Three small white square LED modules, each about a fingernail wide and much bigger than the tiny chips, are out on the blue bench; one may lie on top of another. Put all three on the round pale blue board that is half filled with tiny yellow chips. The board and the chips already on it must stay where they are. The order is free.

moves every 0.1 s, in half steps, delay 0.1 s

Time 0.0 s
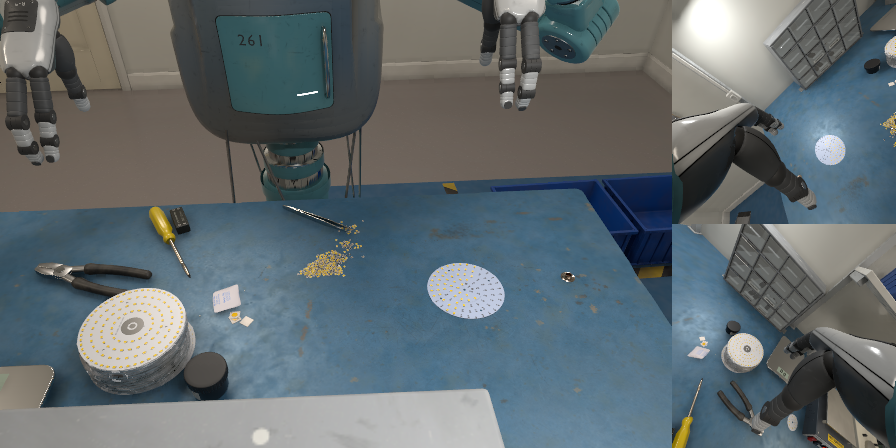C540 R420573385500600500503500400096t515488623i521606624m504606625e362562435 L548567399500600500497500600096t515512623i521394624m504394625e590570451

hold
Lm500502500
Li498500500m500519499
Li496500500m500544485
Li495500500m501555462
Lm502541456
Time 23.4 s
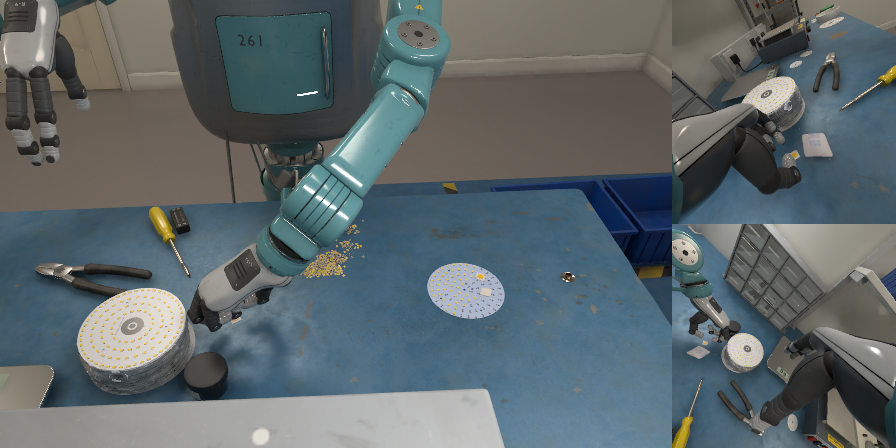C540 R420573385500600500503500400096t515488623i521606624m504606625e362562435 L463632364487596525586499550010t518471607i518435608m507457574e525572423

L498522503
L500514500
hold
hold
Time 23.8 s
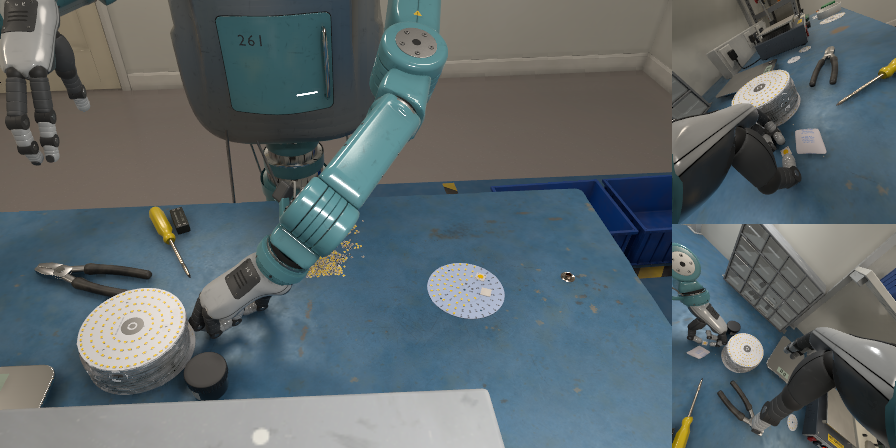C540 R420573385500600500503500400096t515488623i521606624m504606625e362562435 L463637365486596525586499551009t518471607i518435608m507457574e523575424

Lt499500500
Lt499496500i500504500
Lt499495500i500505500
hold
Lt500497500i501505500
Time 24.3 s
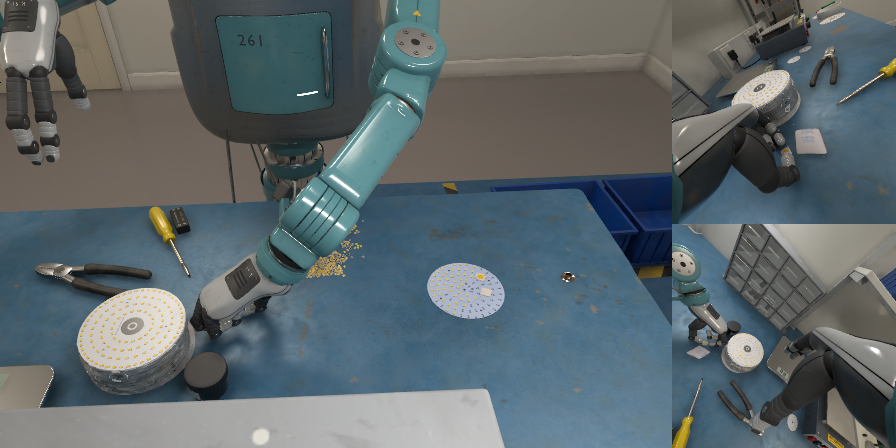C540 R420573386500600500503500400096t515488623i521606624m504606625e362562435 L463637365486596525586499551004t518467606i518440608m507457574e523575424

hold
Lt500498500
Lt500501500i500501500
Lt500499499i500503499m500500498
Li500503498m500500497
L502504501t500497499i500504499m500500497
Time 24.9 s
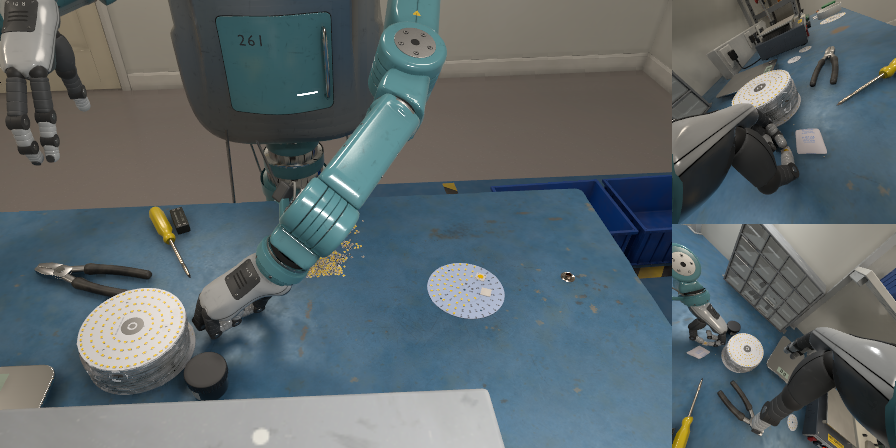C540 R420573385500600500503500400096t515488623i521606624m504606625e362562435 L462637364486596525586499551002t518467606i519442608m507457573e523575424

L502498501m500500497
L502490501m500500497
L505476496m500500497
L507466490t500498499i501502499m500500497
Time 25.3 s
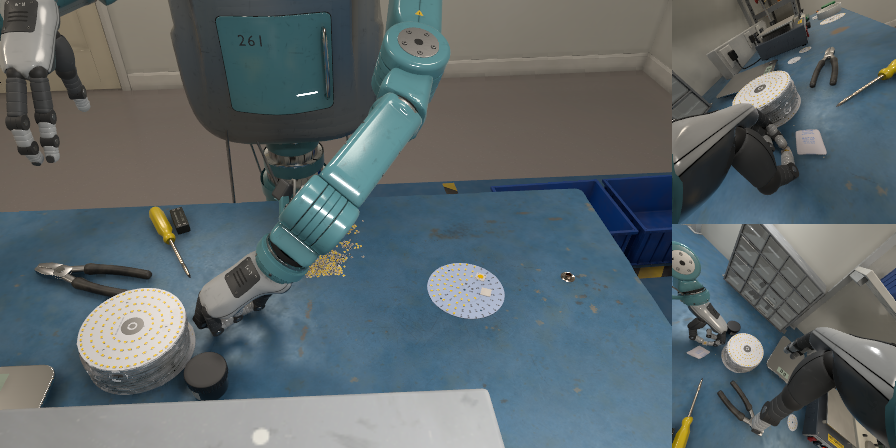C540 R420573385500600500503500400096t515488623i521606624m504606625e362562435 L463635364486596525586499551002t518467607i518442608m507457569e525574423

L513460482m500499498
L521462473
L519476479m500500501
L509490491
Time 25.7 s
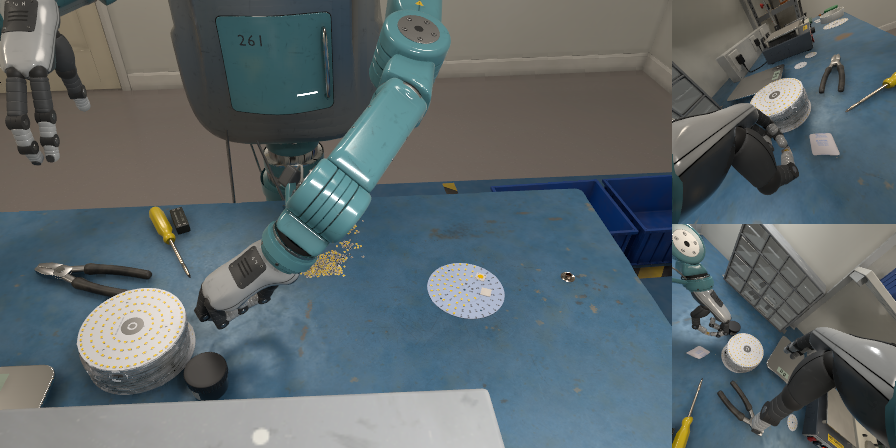C540 R420573385500600500503500400096t515488623i521606624m504606625e362562435 L466628360486596525586499551002t518466606i519442608m507456567e524570422

hold
hold
L522488500500492500500
L545476502500484500500
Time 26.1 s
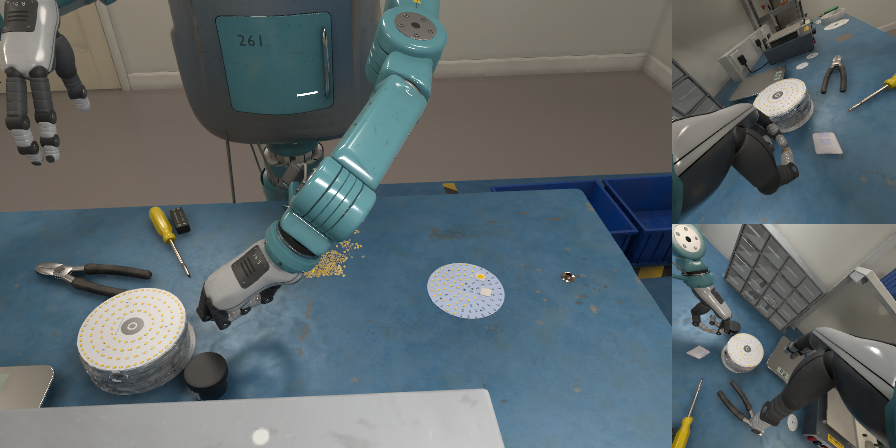C540 R420573385500600500503500400096t515488623i521606624m504606625e362562435 L467627360486596525586499551002t518466606i519442608m507456568e522569422

L573476507500478500500
L584478512500474503500e629492514
L596486513500472503500t500497499i500504498e625488524
L601490512502472501500m500500499
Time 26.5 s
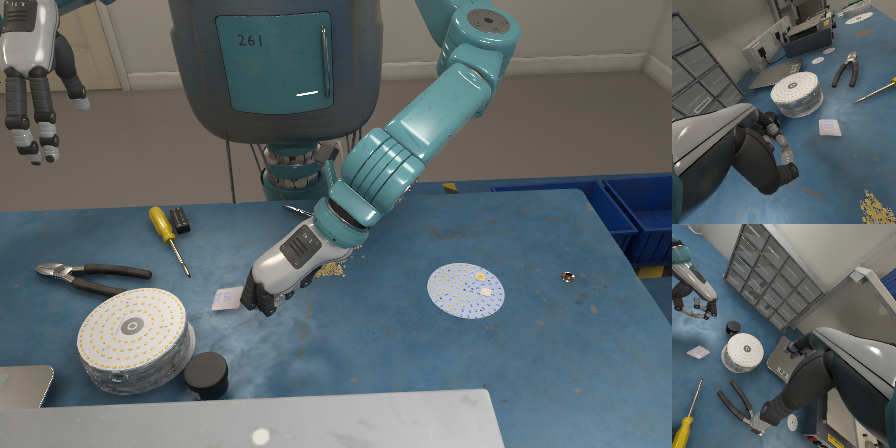C540 R420573385500600500503500400096t515488623i521606624m504606625e361562436 L482622361482596522576499565002t518466606i519442608m507456568e547569423

L602496511500472500500
L601496509500472500500t501496498i501505498m500499498
L601500512500472500500
L602500511502472501500t500496498i500504498e573486546
